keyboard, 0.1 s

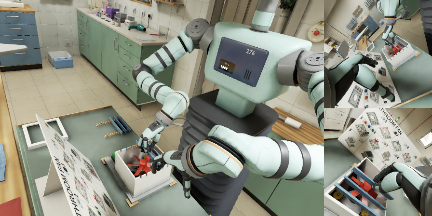R 21 522 575, -4 100 -6, -83 -7 -55, 0, tips 12 33 105, 18 44 106, 4 47 105. L 80 407 353, 0 100 1, 72 0 -70, 81, tips 13 10 103, 18 -89 104, 3 -90 105. Base. Camera 1512, 7 51 86, 99 -14 0

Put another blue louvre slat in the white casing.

R> f2
